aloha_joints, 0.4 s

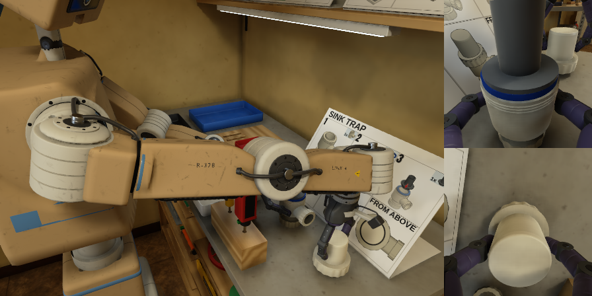R joints 73 11 -15 15 -79 -72 -123, 522 -295 66, 0 0 -100, -96 -27 1, 53, tips 0 -34 146, 0 36 146. L joints 42 -5 -46 41 -26 9 108, 537 -114 60, 46 -85 -26, -88 -48 0, 61, tips 0 42 146, 0 -36 146. Torso joints 571. Base. Camera 63 -688 624, 36 81 -47, 91 -41 -1
[0.734, -0.085, -0.811, 0.720, -0.449, 0.152, 1.878, 0.49, 0.000, 0.042, 0.146, 0.000, -0.036, 0.146, 1.273, 0.184, -0.263, 0.254, -1.375, -1.262, -2.141, 0.42, 0.000, -0.034, 0.146, 0.000, 0.036, 0.146, 0.571, 0.000, 0.000, 0.000]

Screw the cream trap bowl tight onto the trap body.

[0.734, -0.084, -0.811, 0.721, -0.449, 0.151, 1.878, 0.37, 0.000, 0.009, 0.138, 0.000, 0.010, 0.128, 1.413, 0.173, -0.235, 0.154, -1.500, -1.311, -2.073, 0.30, 0.000, -0.002, 0.135, 0.000, -0.010, 0.128, 0.571, 0.000, 0.000, 0.000]
